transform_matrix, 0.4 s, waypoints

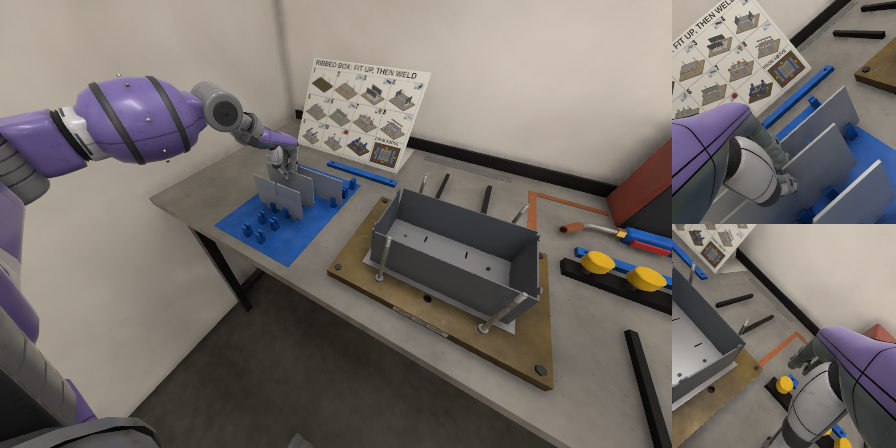R 490 -251 251, 0 0 -100, 96 30 0, 72, tips 15 -12 123, 16 105 124, 6 44 74, -10 40 66. L 543 409 99, 5 -2 -100, -98 19 -6, 0, tips 16 -40 124, 21 -53 126, 4 -51 123, -13 -47 121. Base. Camera 173 42 432, 60 36 -71, 52 -85 0
right matrix: -0.296 0.955 0.001 0.490 0.955 0.296 -0.001 -0.251 -0.001 0.000 -1.000 0.251; gripper: 0.072; thumb: 0.015 -0.012 0.123; index: 0.016 0.105 0.124; middle: 0.006 0.044 0.074; ring: -0.010 0.040 0.066
left matrix: -0.194 -0.979 0.053 0.543 -0.981 0.194 -0.016 0.409 0.005 -0.055 -0.998 0.099; gripper: 0.000; thumb: 0.016 -0.040 0.124; index: 0.021 -0.053 0.126; middle: 0.004 -0.051 0.123; ring: -0.013 -0.047 0.121
base: 0.000 0.000 0.000

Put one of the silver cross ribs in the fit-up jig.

right matrix: -0.296 0.955 0.001 0.489 0.955 0.296 0.000 -0.251 -0.001 0.001 -1.000 0.251; gripper: 0.071; thumb: 0.016 -0.011 0.123
left matrix: -0.309 -0.950 0.052 0.543 -0.951 0.308 -0.022 0.404 0.005 -0.056 -0.998 0.168; thumb: 0.020 -0.074 0.105; index: 0.019 -0.029 0.114; middle: 0.004 -0.044 0.120; ring: -0.012 -0.043 0.119
